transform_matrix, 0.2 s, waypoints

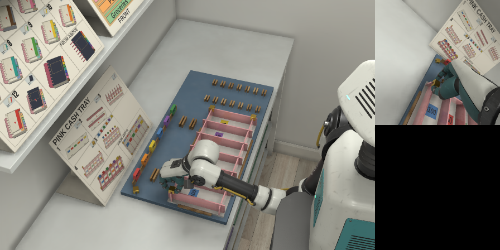R 477 -239 81, 3 -1 -100, 100 -10 3, 6, tips 15 33 124, 15 63 125, 7 45 63, -10 43 56, -22 42 51. Base. Camera 193 626 1261, 18 -69 -70, -97 -23 -2
matrix: 0.096 0.995 0.026 0.477 0.995 -0.095 -0.010 -0.239 -0.007 0.027 -1.000 0.081; gripper: 0.006; thumb: 0.015 0.033 0.124; index: 0.015 0.063 0.125; middle: 0.007 0.045 0.063; ring: -0.010 0.043 0.056; little: -0.022 0.042 0.051
base: 0.000 0.000 0.000

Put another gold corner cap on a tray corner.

matrix: 0.095 0.995 0.026 0.477 0.995 -0.095 -0.010 -0.239 -0.007 0.027 -1.000 0.080; gripper: 0.008; thumb: 0.015 0.031 0.124; index: 0.015 0.065 0.125; little: -0.021 0.041 0.051
